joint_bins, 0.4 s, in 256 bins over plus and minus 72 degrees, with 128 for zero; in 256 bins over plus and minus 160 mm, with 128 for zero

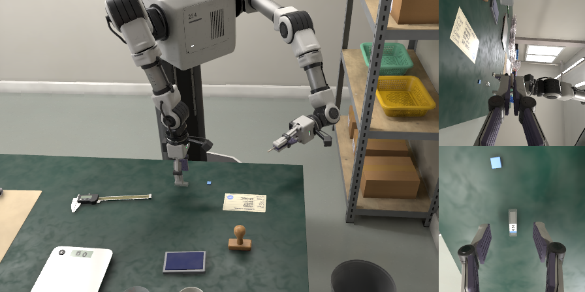R joints 127 27 113 -56 -19 -9, 473 -377 48, 0 1 -100, 65 -76 -1, 56. L joints 95 -16 58 100 -78 -54, 642 -124 126, 0 -100 -9, 0 -9 100, 3. Torso joints 630. Camera 1472 -970 957, -66 49 -57, 62 78 -4

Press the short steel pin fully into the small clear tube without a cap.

127 129 128 126 129 130 149 128 128 128 128 128 128 0 128
